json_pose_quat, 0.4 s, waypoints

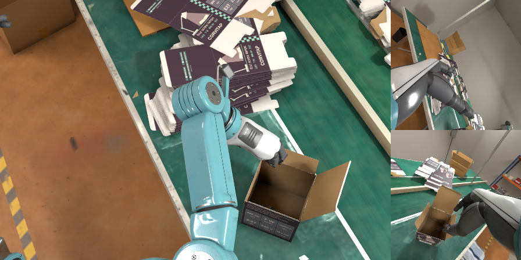R 479 -520 308, 24 -8 -97, -22 -97 3, 28, tips 15 17 125, 15 76 125, 6 44 73. L 516 82 371, 22 -96 17, -95 -17 27, 96, tips 15 12 123, 21 -106 124, 4 -106 125. Camera -46 -572 1289, 47 17 -87, 34 -94 0
{"right": {"position": [0.479, -0.520, 0.308], "rotation": [0.029, 0.985, -0.109, 0.127], "gripper": 0.028, "thumb": [0.015, 0.017, 0.125], "index": [0.015, 0.076, 0.125], "middle": [0.006, 0.044, 0.073]}, "left": {"position": [0.516, 0.082, 0.371], "rotation": [0.557, 0.553, -0.327, 0.526], "gripper": 0.096, "thumb": [0.015, 0.012, 0.123], "index": [0.021, -0.106, 0.124], "middle": [0.004, -0.106, 0.125]}}

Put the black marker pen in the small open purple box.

{"right": {"position": [0.474, -0.471, 0.320], "rotation": [0.060, 0.969, -0.154, 0.184], "gripper": 0.029, "thumb": [0.016, 0.017, 0.125], "middle": [0.006, 0.044, 0.074]}, "left": {"position": [0.517, 0.083, 0.371]}}
